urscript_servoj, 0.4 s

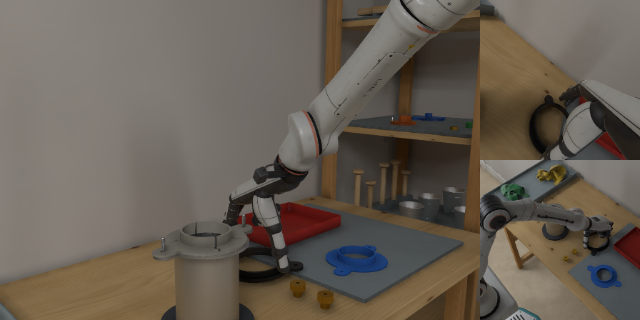R joints 7 25 107 7 11 -20, 712 -59 41, 2 -7 -100, 100 0 2, 132, tips 21 -9 177, 33 147 178, 9 141 179, -14 57 94, -30 56 85. Torso joints 505. Base. Camera 27 574 404, 74 -64 -18, -65 -76 0
servoj([0.1247, 0.4426, 1.8682, 0.1146, 0.1902, -0.3499])
rq_move(8)
set_thumb([0.021, -0.009, 0.177])
set_index([0.033, 0.147, 0.178])
set_middle([0.009, 0.141, 0.179])
set_ring([-0.014, 0.057, 0.094])
set_little([-0.030, 0.056, 0.085])
set_torso([0.505])
set_base([0.000, 0.000, 0.0000])

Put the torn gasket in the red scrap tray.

servoj([0.0757, 0.3351, 1.8433, -0.4144, 0.3704, 0.2417])
rq_move(36)
set_thumb([0.021, -0.002, 0.177])
set_index([0.033, 0.134, 0.178])
set_middle([0.009, 0.131, 0.178])
